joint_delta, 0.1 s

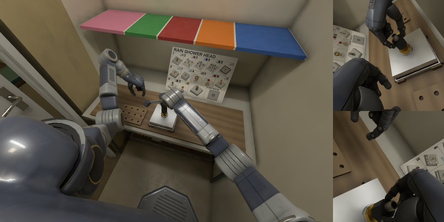R joints -25 52 -44 59 15 -66 30, 513 219 124, 3 1 -100, 82 57 3, 16, tips 13 26 125, 16 70 126, 7 45 70, -10 41 62, -22 40 56. L joints 34 54 -1 53 39 -112 -93, 529 385 155, 0 0 -100, -31 95 0, 20, tips 15 -22 124, 15 -72 125, 6 -43 74, -10 -40 66, -21 -39 60. Torso joints 655. Camera 103 31 689, 56 23 -80, 39 -92 0

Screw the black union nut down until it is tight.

R500500500500500499501501t504498499i499502499m500500499r500500500l500500500 L500500500500500500500499t500501500i500500500m500500500r500500501l500500500
